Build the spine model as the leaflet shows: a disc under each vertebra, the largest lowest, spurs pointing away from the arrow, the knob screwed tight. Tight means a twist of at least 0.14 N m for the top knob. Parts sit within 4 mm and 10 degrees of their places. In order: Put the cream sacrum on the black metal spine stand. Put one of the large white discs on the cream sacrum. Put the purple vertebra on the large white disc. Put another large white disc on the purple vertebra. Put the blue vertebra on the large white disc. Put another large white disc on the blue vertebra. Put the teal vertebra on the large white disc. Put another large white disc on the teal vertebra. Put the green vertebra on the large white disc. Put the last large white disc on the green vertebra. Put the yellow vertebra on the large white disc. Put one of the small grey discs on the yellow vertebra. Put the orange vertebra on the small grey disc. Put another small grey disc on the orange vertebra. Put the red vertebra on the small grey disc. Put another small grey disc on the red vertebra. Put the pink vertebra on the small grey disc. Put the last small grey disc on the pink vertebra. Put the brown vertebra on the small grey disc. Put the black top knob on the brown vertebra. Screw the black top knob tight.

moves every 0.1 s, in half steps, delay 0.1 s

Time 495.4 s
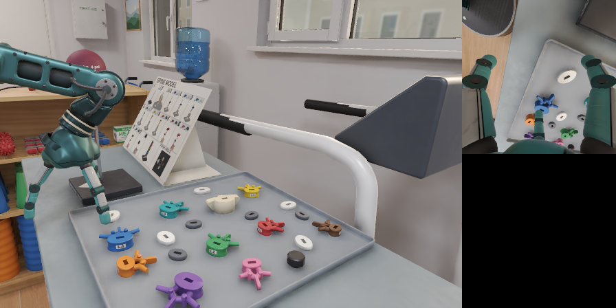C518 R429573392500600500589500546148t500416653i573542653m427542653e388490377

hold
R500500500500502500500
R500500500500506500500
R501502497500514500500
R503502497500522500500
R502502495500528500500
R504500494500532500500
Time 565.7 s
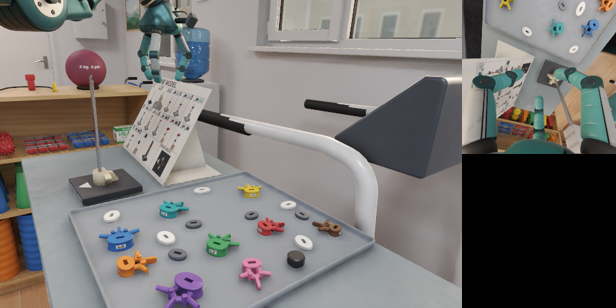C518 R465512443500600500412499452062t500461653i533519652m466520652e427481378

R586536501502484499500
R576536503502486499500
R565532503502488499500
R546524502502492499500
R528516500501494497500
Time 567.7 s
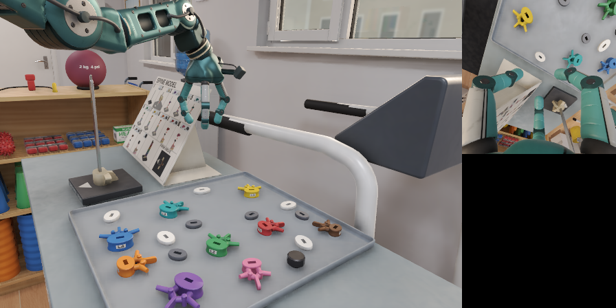C518 R488539443500600500421500439062t500461653i533519652m466520652e440487376

R500536500e500538500
R500536500e500538500
R500538500e500538500
R500538500e500538500
R500536500e500538500
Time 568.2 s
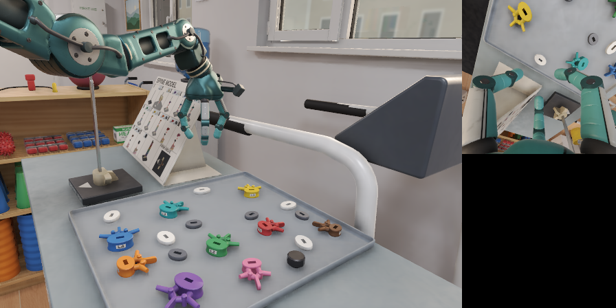C518 R488549443500600500421500439062t500461653i533519652m466520652e440497376

R500538500e500540500
R500538500e500540500
R500540500e500540500
R500540500e500540500
R500540500e502540499
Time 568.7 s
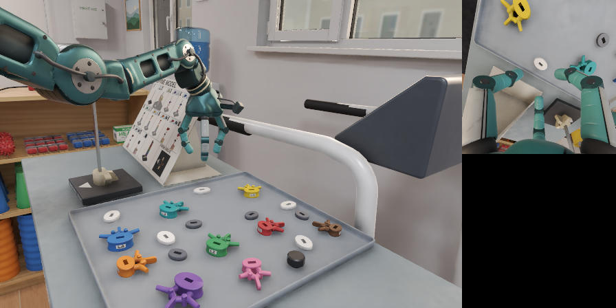C518 R488559443500600500421500439062t500461653i533519652m466520652e440507376

R499540498e502540499
R499536498e502538499
R500536500e502536499
R500534500e503536501
R500532500e503536501
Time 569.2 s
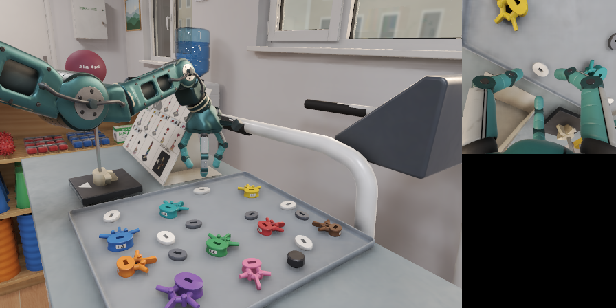C518 R488569443500600500421500439062t500461653i533519652m466520652e440518376

R500526500e503536501
R500516500e503524501
Re503508501
hold
hold
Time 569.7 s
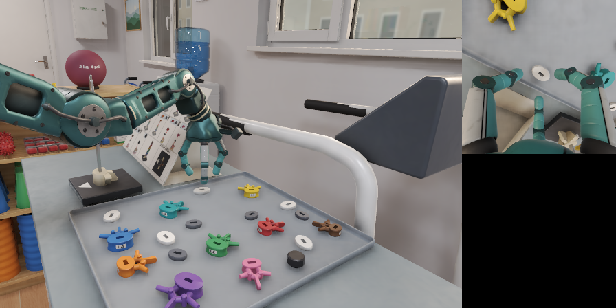C518 R488574443500600500421500439062t500461653i533519652m466520652e441525376

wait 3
R500500500
hold
hold
Rt500502500i499499500m501499500
R500504500t500506500i496498500m504498500
R500508500
R499512498t500505500i496498500m504498500
R502512499
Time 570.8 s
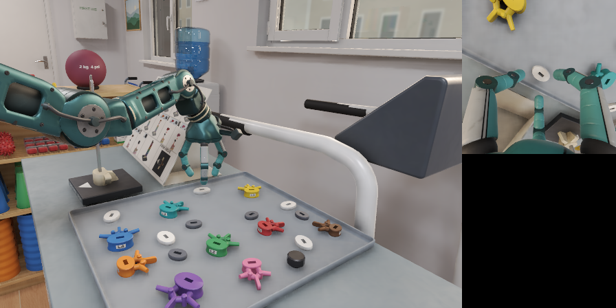C518 R488575443500600500421500439054t500465653i531518652m469518652e440525376

R502512499t500506498i493496498m507496498
R500512500t500501500i499500500m501500500
R499512498t500499500m501500500
R500512500i502501501
R500512500
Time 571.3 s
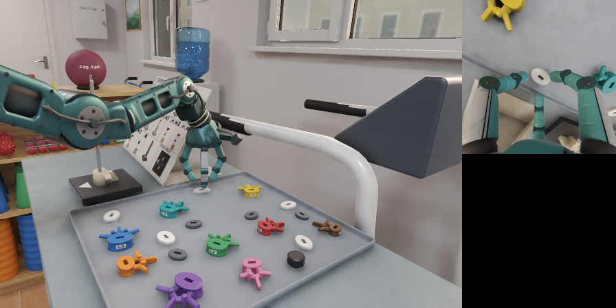C518 R488578443500600500421500439046t500469652i527516652m472516652e440525376

R500512500
R499512498
R499512498
R500512500
R500508500
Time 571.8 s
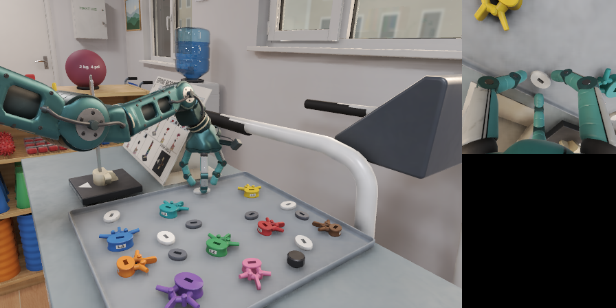C518 R488581443501600500421501439048t500467652i528516652m472516652e440526375

hold
hold
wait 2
R500502500
hold
R500502500
